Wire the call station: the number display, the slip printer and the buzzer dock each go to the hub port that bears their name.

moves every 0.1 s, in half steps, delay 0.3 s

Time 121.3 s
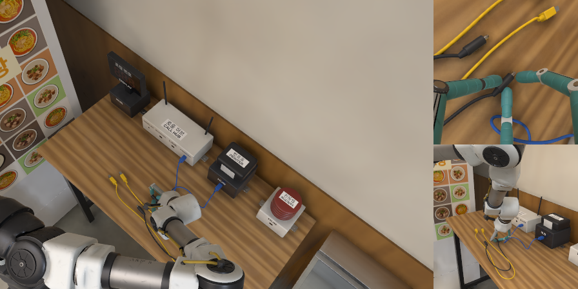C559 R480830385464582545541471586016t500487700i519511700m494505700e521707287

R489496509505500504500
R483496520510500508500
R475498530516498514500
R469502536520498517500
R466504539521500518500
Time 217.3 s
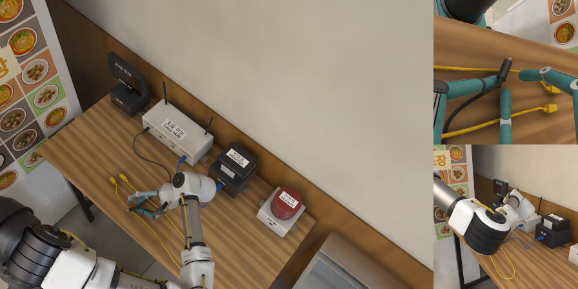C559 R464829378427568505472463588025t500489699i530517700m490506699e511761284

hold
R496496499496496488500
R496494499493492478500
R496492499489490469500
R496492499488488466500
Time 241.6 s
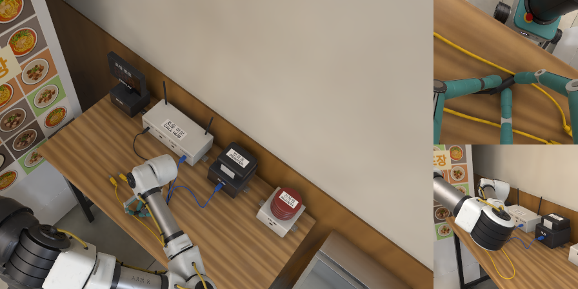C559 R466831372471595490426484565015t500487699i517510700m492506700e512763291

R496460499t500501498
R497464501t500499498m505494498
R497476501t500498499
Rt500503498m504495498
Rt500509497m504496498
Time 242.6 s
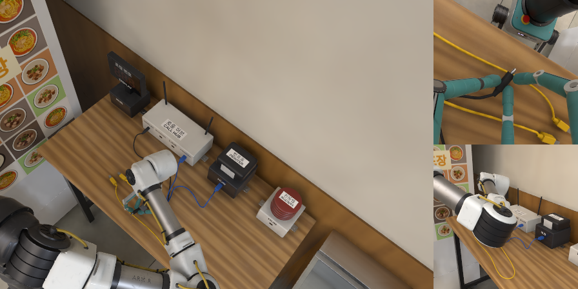C559 R465824372471595490426484565013t500487699i515509700m496506700e513761292

R466488526501530504500t500504501
R454484535500542506500t500507499m505494498
R451482538500548506500t500509497
R450484540500550506500t500508497
R449484540502550507500
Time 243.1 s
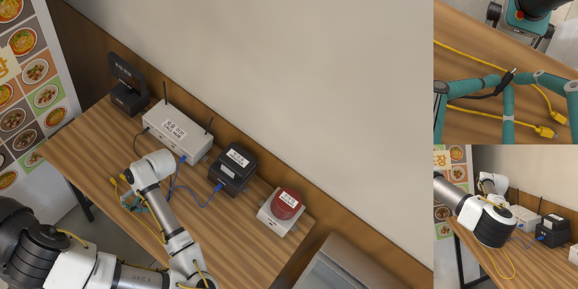C559 R462823375469595493433483572013t500486702i515509700m497506700e513762293

R449486538502550507500
R452488536502550507500
R451492538502550507500
R451496538502550507500
R449496540500550506500
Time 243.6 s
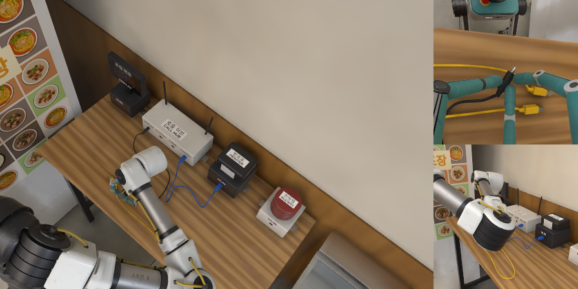C559 R452820384464593505463480591012t500488701i515509700m499508699e511766296

R449496540501548504500
R448496542501548503500
R448496542501550503500
R448498542502550501500
R450498542500550500500
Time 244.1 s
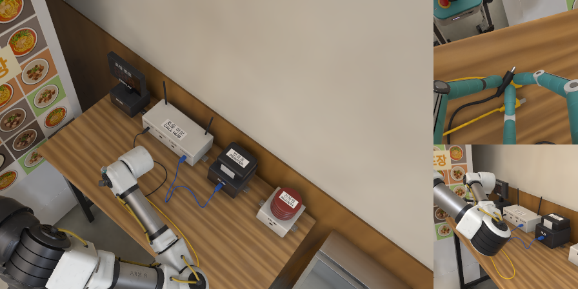C559 R442819393464592519498479598012t500488701i515509700m499508699e507774299

R454498548500550500500
R457496551500550500500
R460498556500550500500
R462500557501550498500
R466500556503550499500
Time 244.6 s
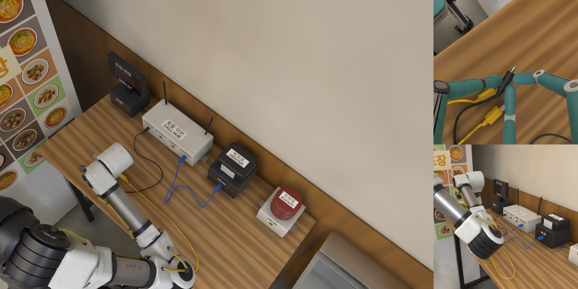C559 R433819403472591530532479592012t500488701i515509700m499508699e498785308

R469502555503550499500
R473502554500550500500
R476502557500552500500
R478504560500552500500
R478504560498550499500
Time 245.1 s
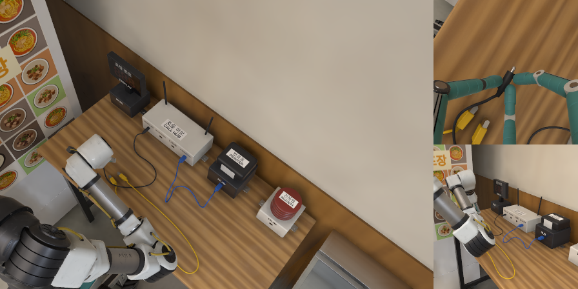C559 R427820415485591538563479575012t500488701i515509700m499508699e485795321

R481506561498550499500
R483506562496550499500
R489508564496550499500e440504566
R490508566496550501500e442498565
R495508566497550501500
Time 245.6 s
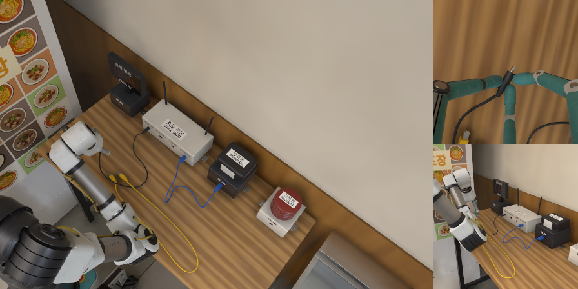C559 R424821430500592539587481545012t500488701i515509700m499508699e468801337

R497506564497550501500
R502508564498550499500
R505512565496548499500
R510514569496544499500
R514514570498538499500
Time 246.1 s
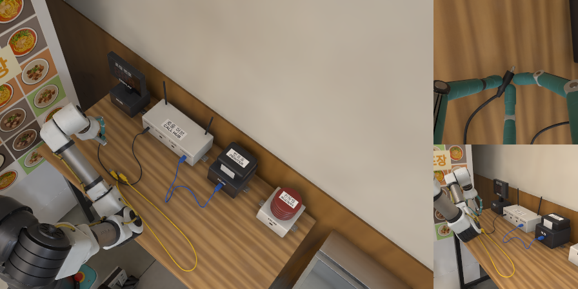C559 R425823442511593534597483515012t500488701i515509700m499508699e458801348

R516514566500526500500e480474548
R514512560
R507508541
hold
R498500506
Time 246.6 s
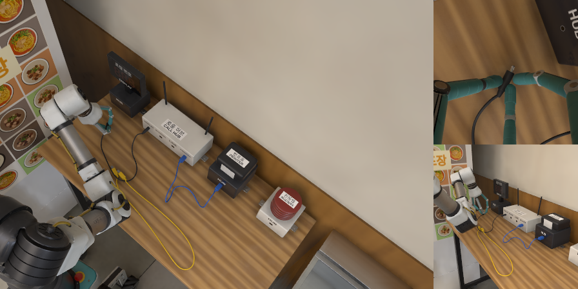C559 R428827457520594527598482488012t500488701i515509700m500508699e448796361

hold
hold
hold
hold
hold
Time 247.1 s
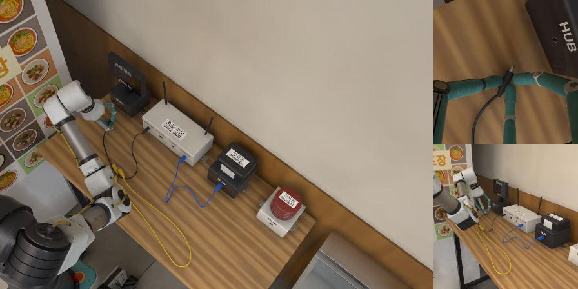C559 R429828459520594528598482488012t500488701i515509700m500508699e448795362

hold
hold
hold
hold
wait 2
R498498499498500499500
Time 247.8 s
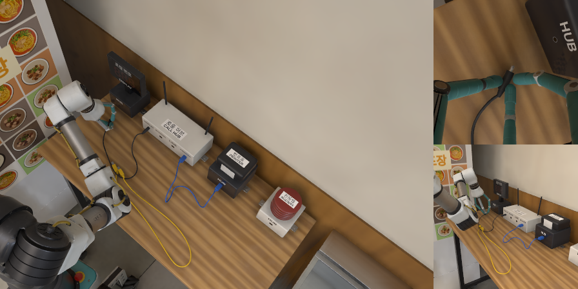C559 R429828459520594528598482488011t500489701i515509700m500508699e448795362

hold
hold
R498498499500500500500
R498502499t500501498
R496510499
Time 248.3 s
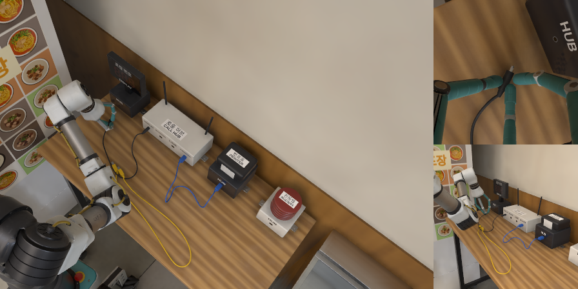C559 R429828459520594527598482488011t500489700i515509700m500507699e448795363

R496516499t500502497
R496516499
R498512499t500500501
Rt500499502
Rt500498503
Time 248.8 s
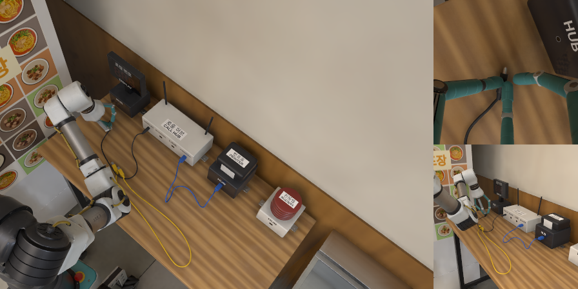C559 R429829459520594527598482488008t500490698i515509700m503502697e447795362

Rt500498503
Rt500498503
hold
Rt500503499
Rt500506496
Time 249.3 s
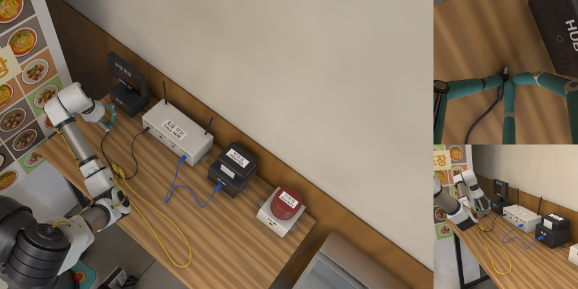C559 R429830459520594527598482488012t500487702i515509700m505503696e447795362

Rt500492498i514508500m487508504
Rt500488499m481510505
Rt500483501m479510505
Rt500480503m487507502
R496502499t500481505m499500500
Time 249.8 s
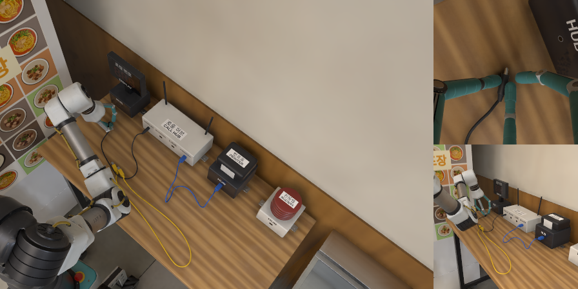C559 R429830459520594527598482488020t500484699i522513700m498508699e447795362

Rt500490504m506497498
Rt500498504
Rt500502504
Rt500505503
Rt500506502
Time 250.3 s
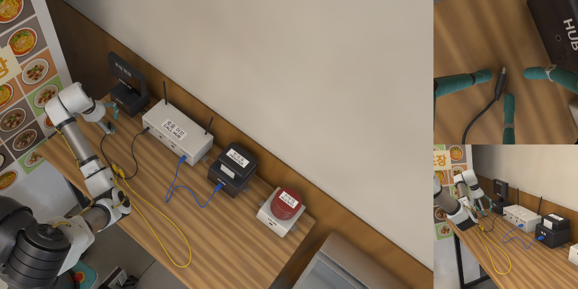C559 R429829459520594528598483488040t500473702i529517700m488513701e448795362

Rt500505499
Rt500502496
Rt500493496
Rt500492496
Rt500489498
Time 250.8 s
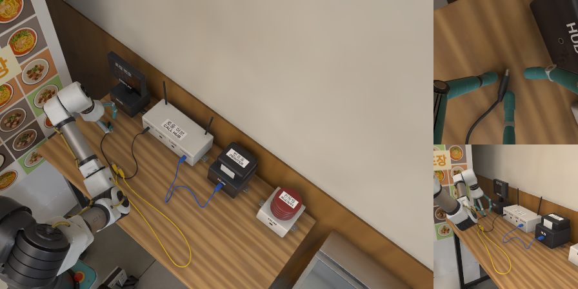C559 R428829460519594528598483488033t500481704i529517700m490512700e447795362

R497498497t500489502
R496490499t500493505
R496484499498494499500t500500504
R496482499493482502500
R501480498489470502500t500501501
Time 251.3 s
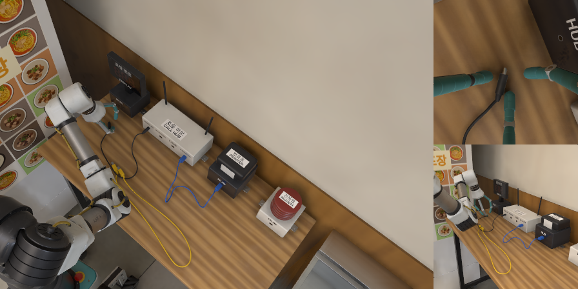C559 R429830459520594527598483488038t500473699i529517700m490512700e448795362

R501482496486460504500m498498500e533478513
R502486494484454503500m496498500
R503492492482452504500m496498500
R503494492482452504500m497499500
R501496492482452504500
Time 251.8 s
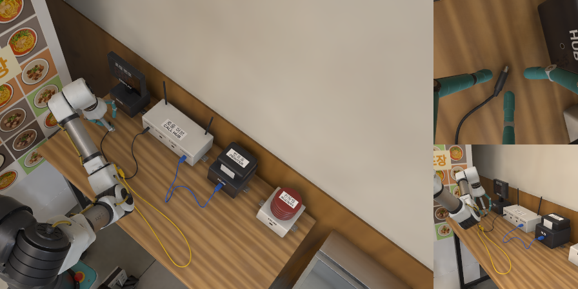C559 R429827459514596524599484506038t500473703i529517700m489511700e450793363

R501496492484452505500
R501500492484452505500
R502504494484458505500
R499510496486464504500
R497512497490476503500
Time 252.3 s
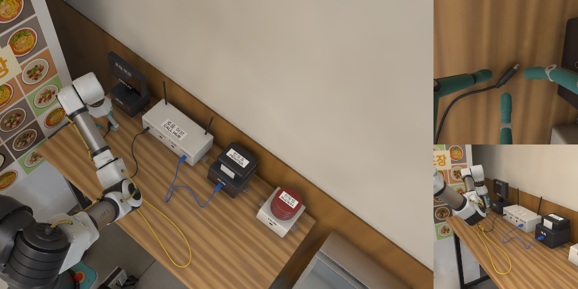C559 R429827457505599515591490541039t500473703i529517700m485509700e456789366

R497508497495486503500
hold
hold
hold
Rt500504499
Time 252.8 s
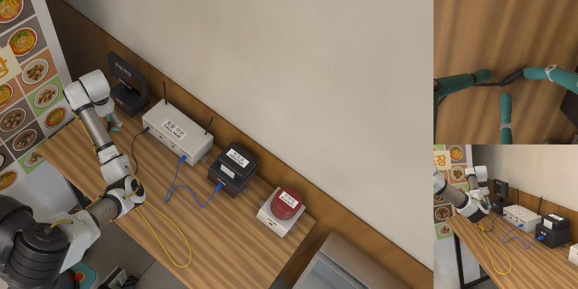C559 R429829455500600508581496559039t500473703i529517700m485509700e459786368

Rt500508498
Rt500508497
hold
hold
hold
hold
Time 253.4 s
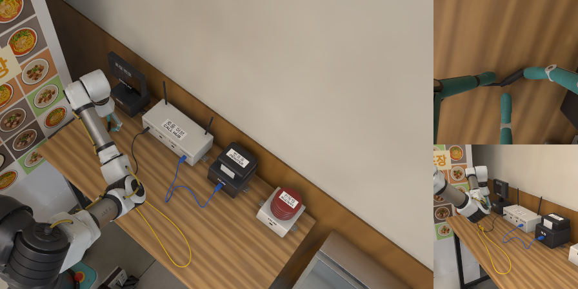C559 R429829455499600508580496559034t500480701i529517700m485509700e459786368

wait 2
R497500503498500499500
R496502505496500499500
R496504505
R497506503496500499500
R497506501
R497504501
R497504503i499499500
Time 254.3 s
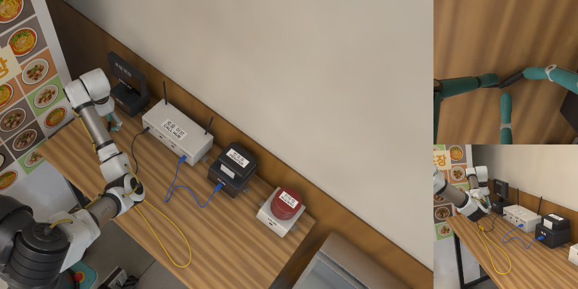C559 R429830456500600506580497559033t500482700i529517700m485509700e458785369

R497502503i498498500
R497502503i498498499
Ri498498499
R498500499
hold
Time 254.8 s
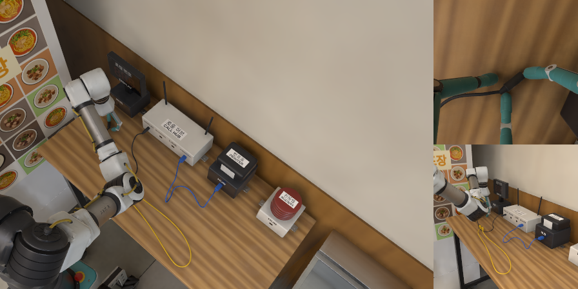C559 R429831457500600505580497559033t500482700i529517700m485509700e457785370

Ri501502501
Ri502503502
Rt500509500i503504502m507495500
Ri503503501
Ri501500500
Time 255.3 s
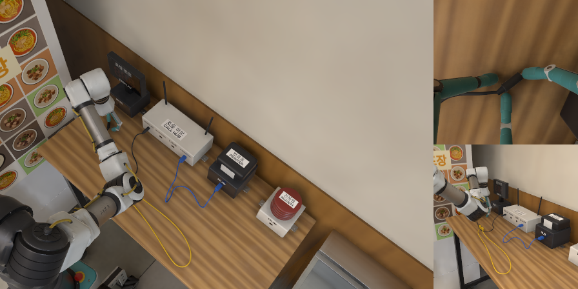C559 R429831457500600505580497559033t500482700i528516699m485509700e457785370

Rt500505499i499498499m505496499
Rt500508498m508494497
Rt500510497i498498499m511492496
Rt500511496i497498499m513489495
Rt500512495i496497498m514486493
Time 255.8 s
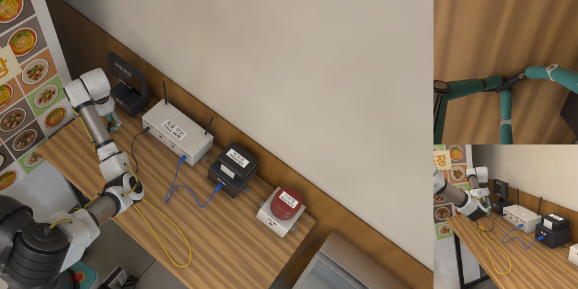C559 R429831457500600505580497559026t500489700i531518700m490507701e457785370

Rt500512495i494496498m515483492
hold
hold
R496500499498514499500
R496500499498528499500
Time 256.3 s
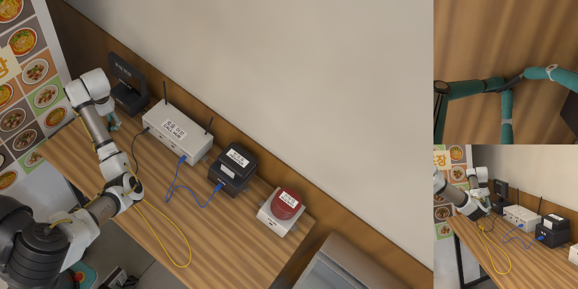C559 R429831457500600505580497559023t500491699i529517699m491507700e457784370

R496500501498540499500e484504503
R496500501500544500500
R497500501500546500500
R497500503500546500500
R497498503501542498500
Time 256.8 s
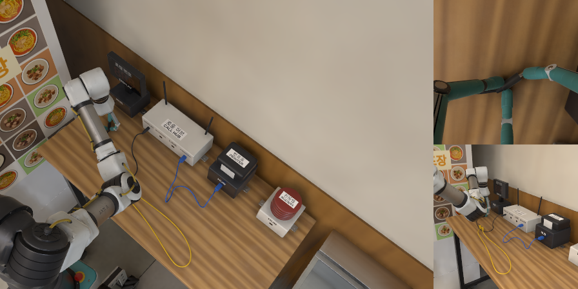C559 R429831457501600505589497546022t500491699i528516698m492507700e455785370

R495498503501532498500t500502500i507504503m499494499
R497498501501520498500t500503500i510506504m498491498
R498498499t500504500i507504502m498488497
Rt500507499i499499500m500486497
Rt500510497i496497498m504486496
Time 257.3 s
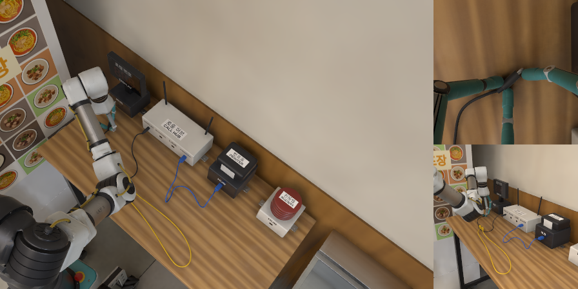C559 R428831457502600505598497518026t500489700i531518701m491507700e451787370

Rt500513495m509488496
hold
Rt500485500i499500500m494504500
Rt500484501m492505499
Rt500483501m490506498
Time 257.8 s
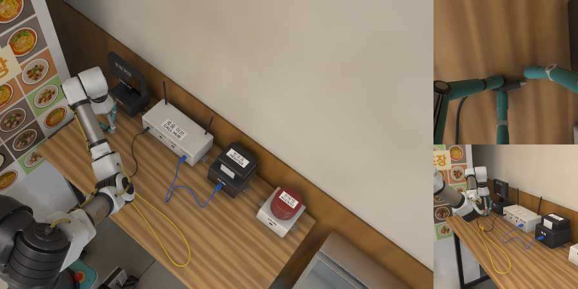C559 R429831457502600504599497517026t500490700i530517700m486503700e450787370

Rt500495500m498503499
Rt500501500m504499500
Rt500509500
Rt500515500m504498501
Rt500515500
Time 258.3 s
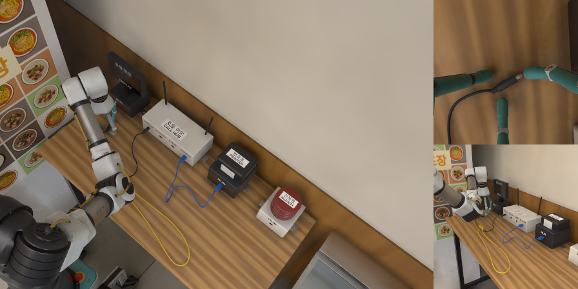C559 R429831457502600505599497517043t500473700i529517700m478508699e450787370

Rt500503500
Rt500494500m501501500
Rt500487499
Rt500493500
Rt500499500
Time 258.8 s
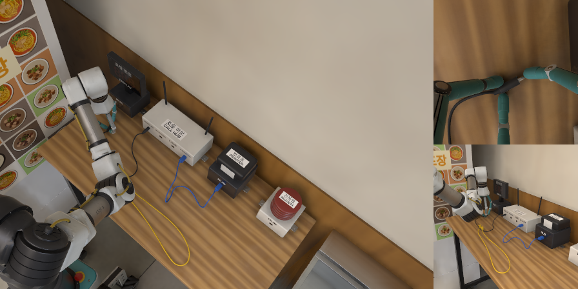C559 R429831457502600505599497517031t500486701i529517700m483506700e450787370

Rt500503500m501501500
hold
R496492499
R495486496t500501500m500501500
R494482487500502500500
R495484477500504500500
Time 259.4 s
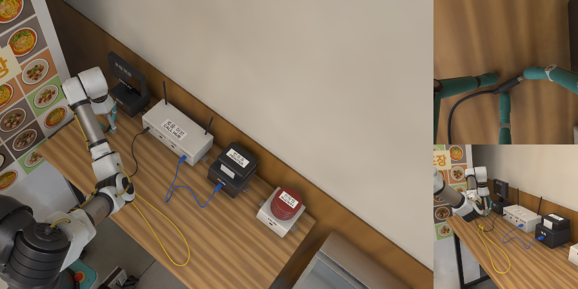C559 R429831457502600505599497517034t500481700i529517700m484508700e450787370

R497492478
R498498487
hold
R499502497
hold
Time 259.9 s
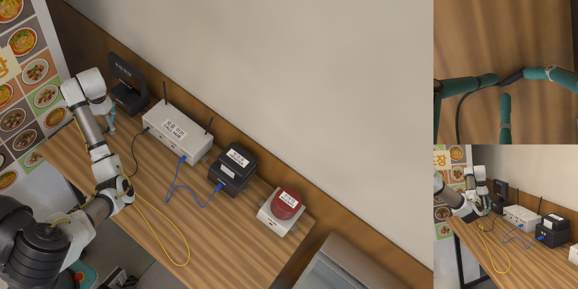C559 R428829454502600505599497515033t500482700i529517700m484509700e450788369

hold
R498498499
hold
R497498501
R497498503
R496500505497500501500
R497502503
R497504501
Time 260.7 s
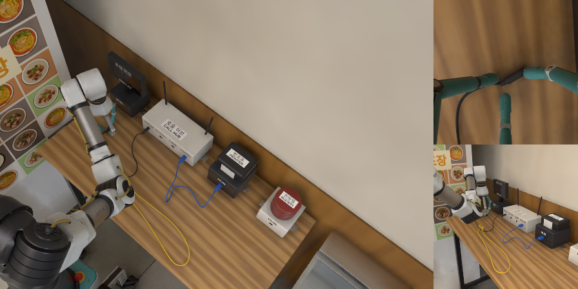C559 R428829454502600504599497515033t500482700i529517700m484509700e450789369

R497506501
R497508501
R499508502
Ri498499500
Ri497498500
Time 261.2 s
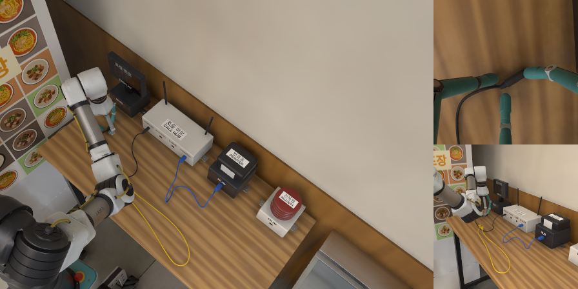C559 R428830455502600503599498515034t500482700i529517700m484509700e450788369

R498500499t500500499i497498499
Ri497498499
hold
Ri500500501
Rt500507500i501501501m508496499
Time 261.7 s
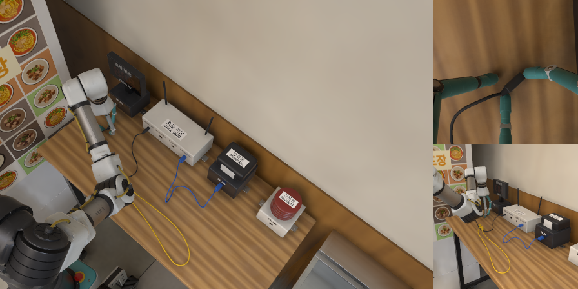C559 R428831455502600503599498515033t500482700i528516699m484509700e450788369

Rt500509501i503501502m508496500
Ri504502502
Rt500503500
Ri501501500
Ri498499498
Ri497499498
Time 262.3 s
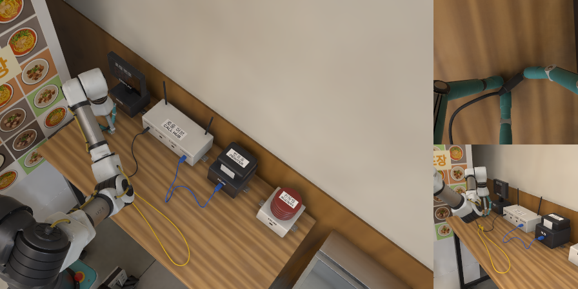C559 R428831455502600503599498515023t500490700i531517701m492505700e450788369

Rm501499499
hold
hold
hold
R497498497508500496500
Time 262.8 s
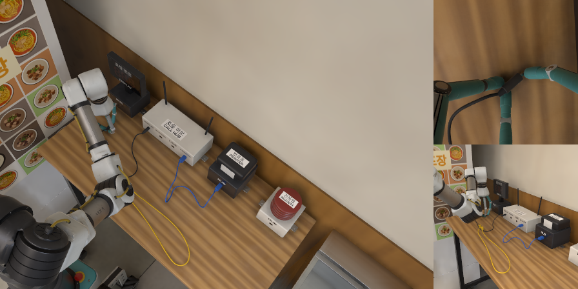C559 R428831455502600503599498515022t500491700i529517699m492505700e450788369

R496498494515500494500
R495498490522498491500
R495498490527498490500e522526459
R493498489529498489500e524526455
R493498489529498489500
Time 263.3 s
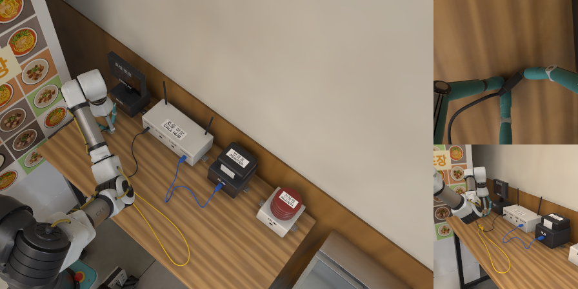C559 R428831455503600507599496515021t500491700i529517699m493504699e450789368

R493498489529500489500
R494498487527500490500
R494498492520500492500
hold
hold
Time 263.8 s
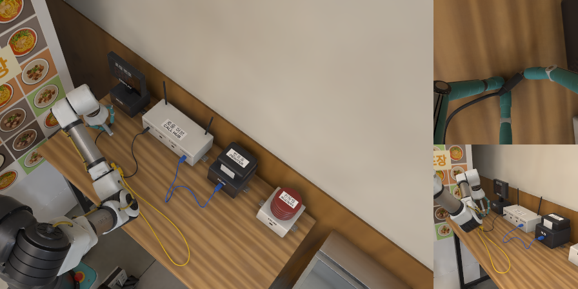C559 R428831455511596526598485514021t500491700i529517699m493504699e455795359

hold
hold
R495498496510500497500
R494500494519500494500
R493502489527502490500
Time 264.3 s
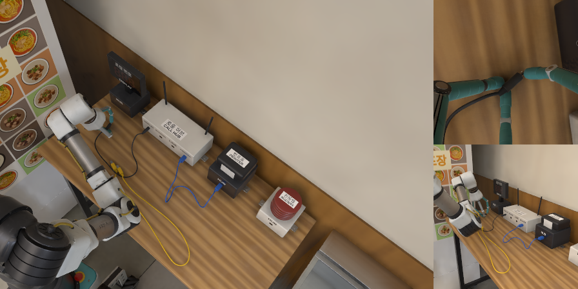C559 R428830454514593534597481513021t500491700i529517699m493504699e456797354

R493500489532504487500
R493502489534504486500e519520449
R493500489534504486500
R495502490532502486500
R494502492529502489500
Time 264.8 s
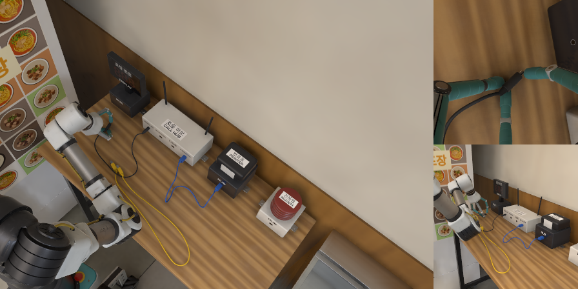C559 R428830454519587545596475509021t500491700i529517699m493504699e457801348

R496502494520500492500
hold
hold
hold
hold
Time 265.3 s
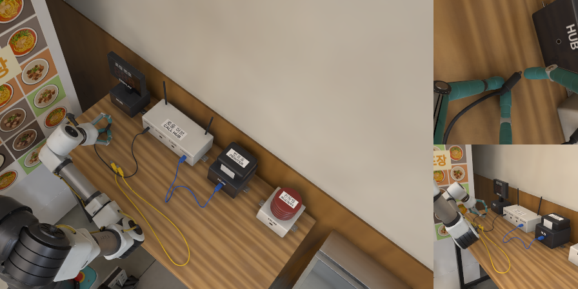C559 R427830453527573563594465501021t500491700i529517699m493504699e460804339

Ri488493500
hold
hold
hold
hold
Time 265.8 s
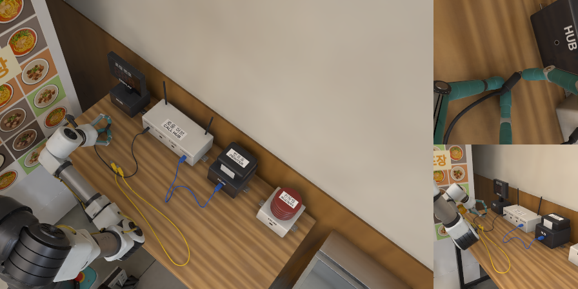C559 R427830453527572564594465500014t500491700i520512699m493504699e460804339

hold
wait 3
R496496499505500497500
R496496499510500495500
R495496496515500494500
R496494494517500493500
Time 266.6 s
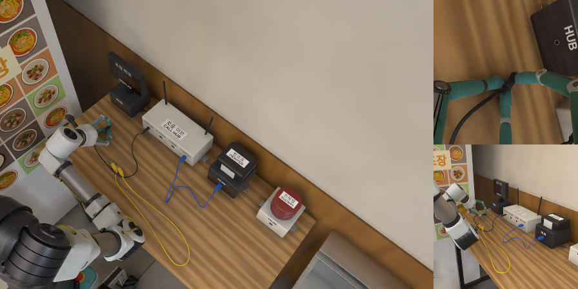C559 R427830453527572564594465500012t500491700i517510699m493504699e460804339

hold
R497496497508500496500
hold
hold
R498498499
